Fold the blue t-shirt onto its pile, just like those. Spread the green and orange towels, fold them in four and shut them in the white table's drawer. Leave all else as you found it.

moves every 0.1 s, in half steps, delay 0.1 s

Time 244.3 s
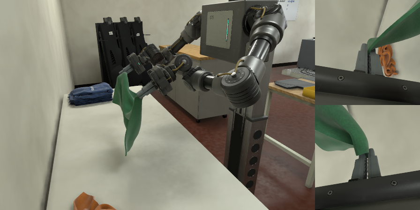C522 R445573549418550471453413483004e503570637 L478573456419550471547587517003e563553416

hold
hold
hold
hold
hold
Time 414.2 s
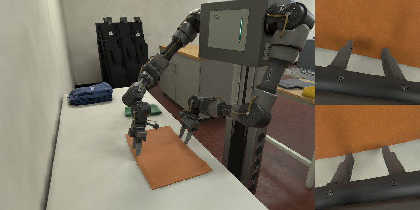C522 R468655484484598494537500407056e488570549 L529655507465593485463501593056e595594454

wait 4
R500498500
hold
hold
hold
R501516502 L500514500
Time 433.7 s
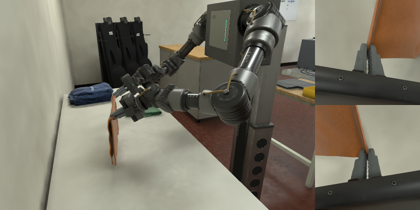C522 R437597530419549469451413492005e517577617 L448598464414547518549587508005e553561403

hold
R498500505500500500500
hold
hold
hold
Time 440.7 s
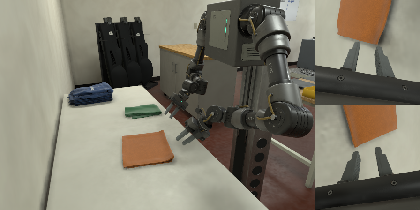C522 R510635546438573472427433487030e559593629 L522635473432571520573567512030e595574400

L501500502
hold
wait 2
B500500499
B498500494
B497500487
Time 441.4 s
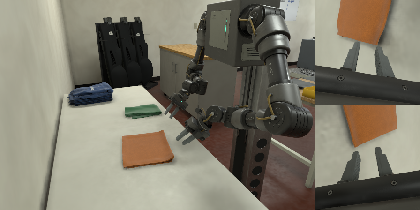C522 R510635546438573472427433487030e559593629 L522635474432571520573567512030e595574400

B495500480
R501500502 B493500473
B491500467
B490500460
R501500502 B488500455
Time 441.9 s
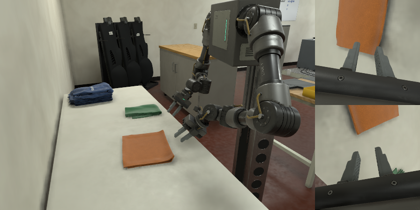C522 R515636556436573478426433494030e571593633 L520635482434571526574567505030e587574402

L498500501 B487501449
R501498502 B486501444
B484501439
B483501436
B482501430
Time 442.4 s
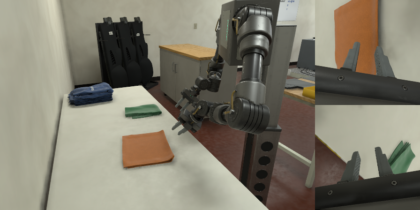C522 R529635575432573492426433510030e598593638 L519635502441571539574567490030e569574408

L503498501 B481501427
B480501424
B479502421
L500500500 B479502419
B478502417
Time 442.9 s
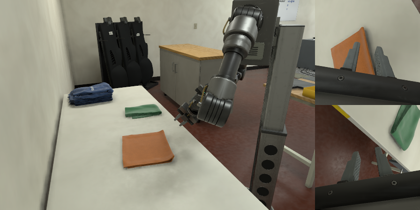C522 R555635594433573511432433530030e638593636 L524635528455571555568567469030e546575423

R502500499 B478502418
B478502416
B478502416
R500500500 B478502417
B479502418
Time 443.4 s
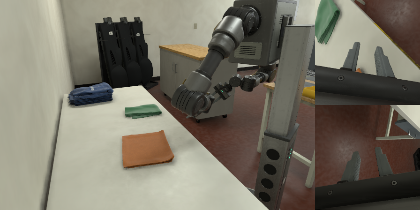C522 R589635607440573532445433550030e681593620 L538635553474571566554567449030e526575448

B479502420
B479502421
B480502425
B481502427
B482502432
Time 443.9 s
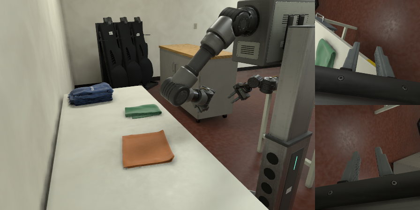C522 R623635608452573548463433564030e715593593 L559635572495571571537567436030e516575475

B483502435
B485501440
B486501445
R498500501 B487501450
B488501455
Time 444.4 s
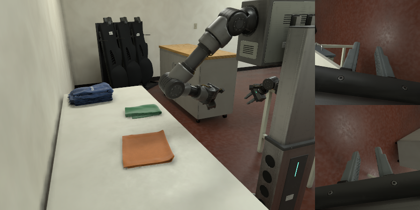C522 R648635602464573558478433571030e735593565 L577635582511571570521567429030e513575498

L499500498 B490501461
B492501467
B493501474
R498500501 B495501479
L498500501 B497501487
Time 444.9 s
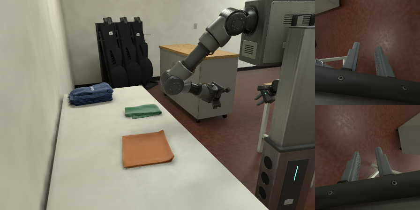C522 R661635596472573562488433573030e743593547 L589635585520571568512567427030e514574511

R498500501 B499501493
L498500501 B502501497
B508501499
B516501499
L499502503 B525501497
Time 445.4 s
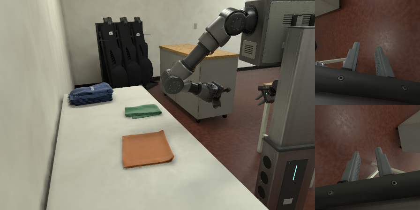C522 R662635597473573563488433573030e744593546 L589635587521570568511567427030e514574515

B532500493
B539500492
B545500493
B551500494
B556499493
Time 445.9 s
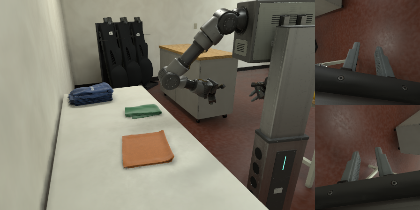C522 R658635618472573563488433573030e741593565 L586635607521570568511567427030e511574532

B561499494
B564499496
B568499497
B570499496
B572499497
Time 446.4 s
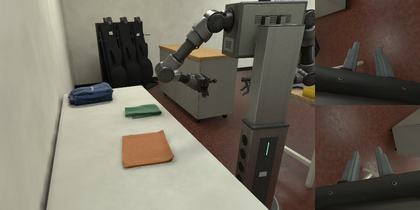C522 R654635652473573563489433573030e736593597 L581635642521571568511567427030e506574566

B572499498
B571499499
B570499500
B568499500
B564499501
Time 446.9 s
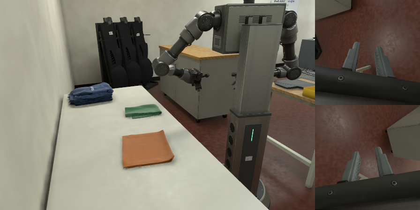C522 R649635690473573563489433574030e731593635 L576635681522571567510567426030e501574606

B560499501
B556499502
B551499502
B545499502
B539499502
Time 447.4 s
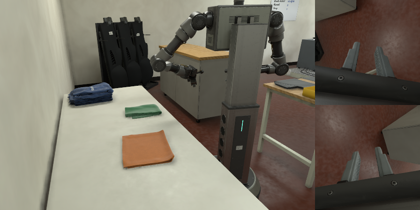C522 R645636721474573563490433574030e726593666 L572635711522571567510567426030e497574638

B532500502
B524500502
B517500500
B509499499
B503499502
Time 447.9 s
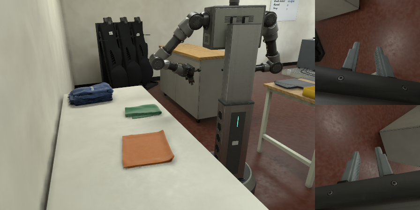C522 R643636735473573563489433574030e724593682 L570635725522571567510567426030e494574653

B502500508
B504500517
B507500526
B509500536
R497502504 B512500545
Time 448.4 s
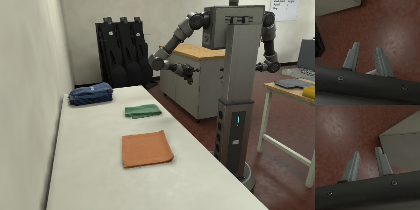C522 R637635738470573561485433573030e722593689 L565635723518571569515567427030e494574649

L497500499 B514500553
L499500498500498500500 B516500560
L499500498 B517501566
B519501573
R498500501 B520501577
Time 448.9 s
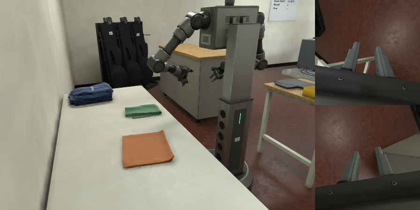C522 R614635746457573553470433568030e708593715 L546635716502571571530567432030e493575630

B521501580
B521501583
L499500498 B522502584
B522502586
B522502584
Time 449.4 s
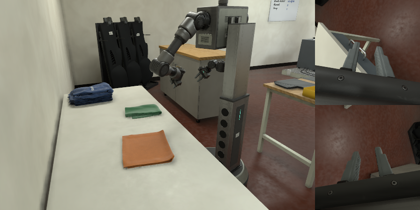C522 R580635748443573538451433556030e680593746 L525635700481571568549567444030e499574602

B521502581
B520502577
B519502572
B518501565
B516501560
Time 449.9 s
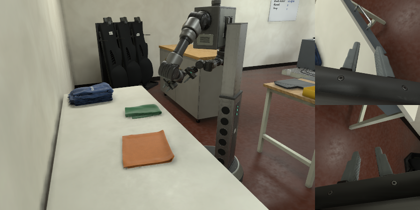C522 R549636741435573521437433540030e644593767 L509635678462571560563567460030e513574577

B514501553
B512501545
L501500502 B510501536
B507501527
R503498501 B505501517
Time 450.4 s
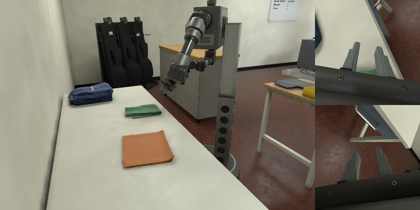C522 R531636732432573509431433528030e618593775 L503635664453571553569567472030e526575564

L501498502500502500500 B503500508
hold
R501500502
hold
hold
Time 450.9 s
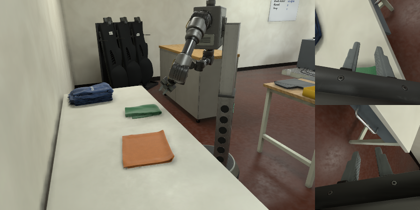C522 R529635731432573507431433526030e614593776 L502635662452571552569567473030e527574562

hold
R500502500 L500502500
R500512500e500512500 L500512500e500512500
R500530500e500530500 L500530500e500530500
R500546500e501542502 L500544500e500544500
R500552500e499544503 L500550500e501546502
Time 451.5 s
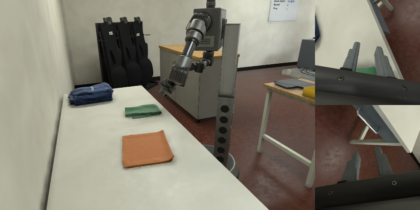C522 R529640731432573507431433526030e614596777 L502640662452571552569567473030e527577562

R500550500e499542503 L500550500e501544502
R501542502e501542502 L500544500e500542500
R501528502e501542497 L500530500e499538498
R500512500e500526496
L500500500
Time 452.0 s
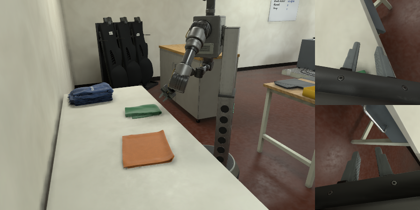C522 R529650731432573507431433526030e614607777 L502651662452571552569567473030e527589562

hold
hold
hold
R476518506504490507500
R453536508505480513500
R444546513504474516500
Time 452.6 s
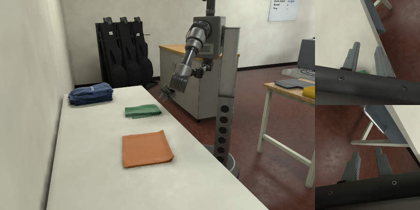C522 R527652731431572506431431524030e613607779 L502650662452571552569567473030e527589562

R446548514503472514505
R449546510505472513500
R448544508505472515500
R445544508504474516500
R443544511504474516500
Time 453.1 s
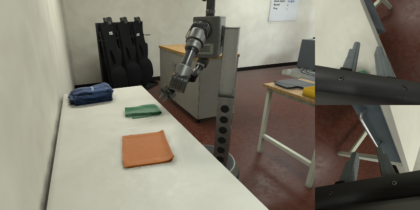C522 R513664734421561492438421505035e604602789 L502650662452571552569567473030e527589562

R443546511504472516500
R446548512505472515505
R447546511505474515500
R451542509505476513500
R471526506502484508500
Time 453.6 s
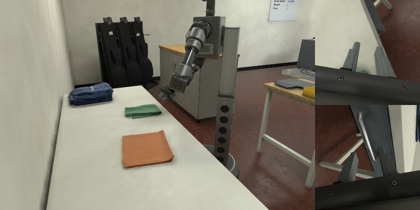C522 R498676737417550475451413488040e593602786 L502650662452571552569567473030e527589562

R490510503502494504500
hold
hold
R484510495
R465522489
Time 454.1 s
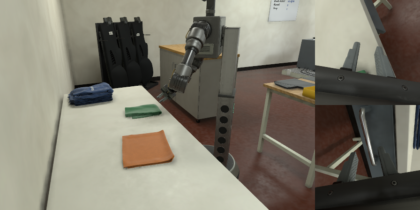C522 R494679737417547470456412484040e589602783 L502650662452571552569567473030e527589562

R454524485
R457522486500500500496
R457520486
R460520487
R476514492502500499506
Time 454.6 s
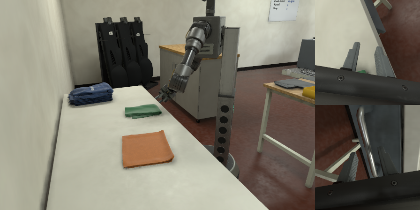C522 R485684734417547470456412484040e579605772 L502650662452571552569567473030e527589562

R492506497
hold
hold
R500500500
hold
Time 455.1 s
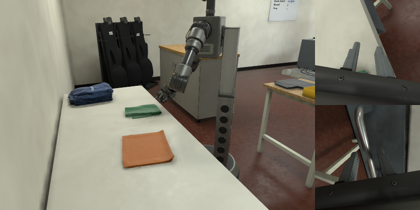C522 R481687733417547470456412483036e576605767 L502650662452571552569567473030e527589562

hold
hold
hold
R501500502500502500494
hold
hold
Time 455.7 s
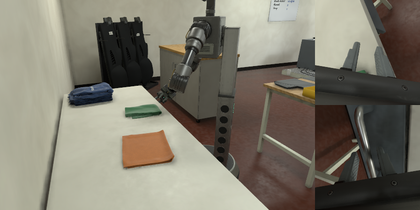C522 R481687733417547471456412484036e576605767 L502650662452571552569567473030e527589562

R499498498500500500494
hold
R500500500500500500494
hold
R500500500498500501494
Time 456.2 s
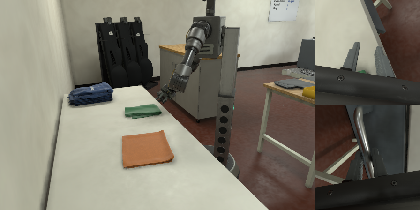C522 R481687733417547471456412484018e576605767 L502650662452571552569567473030e527589562

hold
R503504501499500498496
hold
hold
hold
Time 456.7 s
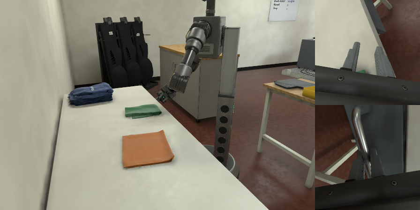C522 R480686732416546471456411484012e576605767 L502650662452571552569567473030e527589562

R504506503499500498496
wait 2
R511506503
R519506506
R522506509
R525506510
R535506511
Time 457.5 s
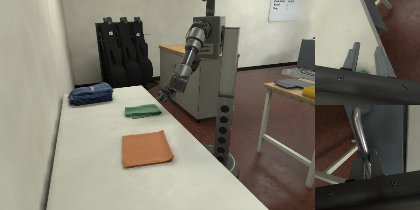C522 R482686733416546471456411484012e578605769 L502650662452571552569567473030e527589562

R547506517
R552508518
R554508517e532496531
R556506518
R556506517
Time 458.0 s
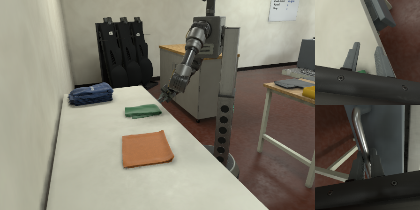C522 R492686737416546471457411484012e585605776 L502650662452571552569567473030e527589562

R553506516
R553506516
R555504515
R553504516
R550504515
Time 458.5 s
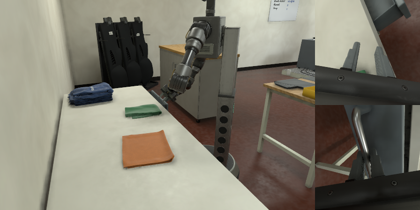C522 R505686741416546471456411484012e595604783 L502650662452571552569567473030e527589562

R550504515
R553504516
R555506515
R553504516
R553504516
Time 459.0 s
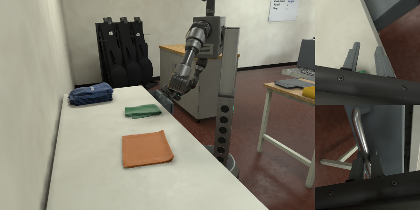C522 R515686745416546471456411484012e603602788 L502650662452571552569567473030e527589562

R552504514
R548504514
R533504508
hold
hold
